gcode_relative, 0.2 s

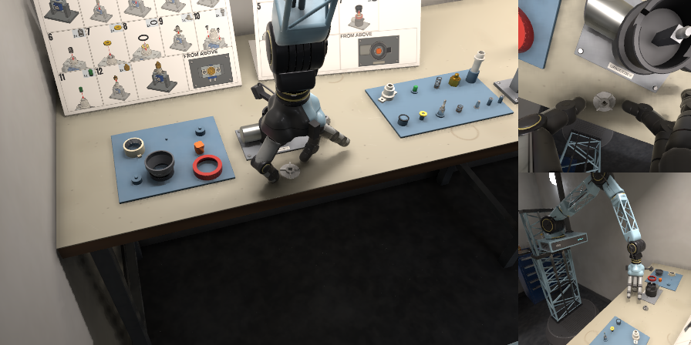R 695 147 17, 1 -2 -100, 37 -93 2, 60, tips 0 -44 168, 30 124 157, 0 40 169, -30 124 157. Base. Camera 87 403 693, 66 -21 -73, -30 -95 0

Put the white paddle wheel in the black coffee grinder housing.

G91 G1 X-0.7 Y-0.3 Z-5.7 A0.0 B0.0 C0.0 S52.7
M100 (thumb) 0.0 -0.2 0.9
M100 (middle) 0.0 -1.6 -1.8
